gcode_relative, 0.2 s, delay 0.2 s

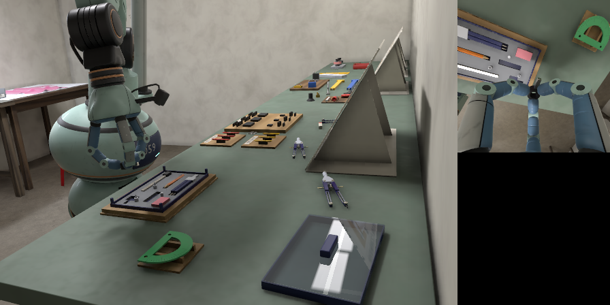R 293 -432 92, 14 -8 -99, -17 -98 6, 15, tips 0 -16 131, 14 7 132, -14 7 132. Base. Camera 749 -1011 316, -38 88 -28, 92 38 -7

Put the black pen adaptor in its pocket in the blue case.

G91 G1 X-5.0 Y7.5 Z0.2 A3.2 B-2.3 C-19.7 S0.6
